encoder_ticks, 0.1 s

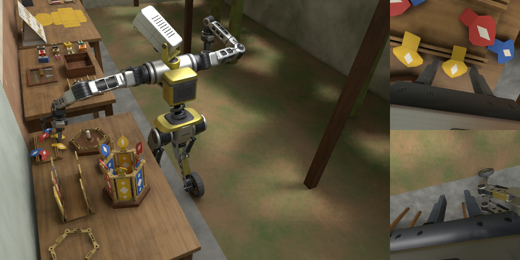R joints 58 83 -32 106 94 -116 -62, 345 -436 296, 0 0 -100, -100 9 0, 39. L joints 67 107 -106 89 84 -47 -106, 192 661 28, 1 21 -98, 100 -7 0, 66. Torso joints 373. Base. Camera -1370 711 1233, 65 -42 -63, -50 -86 5
2712,2993,1680,3258,3119,727,1338,39,2805,3263,837,3059,3008,1512,836,66,373,0,0,2048

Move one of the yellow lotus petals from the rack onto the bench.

2712,2993,1680,3259,3119,727,1338,39,2805,3263,837,3059,3008,1513,836,62,373,0,0,2048
